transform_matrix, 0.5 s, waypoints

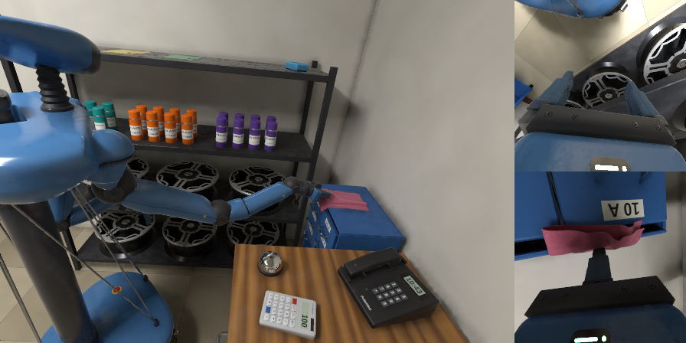R 858 -525 911, 85 -36 -38, 39 92 0, 0. L 302 212 609, 14 0 -99, 0 100 0, 94. Camera -105 -918 1513, 67 58 -47, 69 -72 9
right matrix: -0.345 0.394 0.852 0.858 0.151 0.919 -0.364 -0.525 -0.926 0.003 -0.377 0.911; gripper: 0.000
left matrix: -0.991 0.000 0.137 0.302 0.000 1.000 0.000 0.212 -0.137 -0.001 -0.991 0.609; gripper: 0.094

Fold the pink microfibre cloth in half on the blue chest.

right matrix: -0.346 0.394 0.852 0.858 0.151 0.919 -0.364 -0.525 -0.926 0.003 -0.377 0.906
left matrix: -0.991 0.000 0.137 0.302 0.000 1.000 0.000 0.212 -0.137 0.000 -0.991 0.609
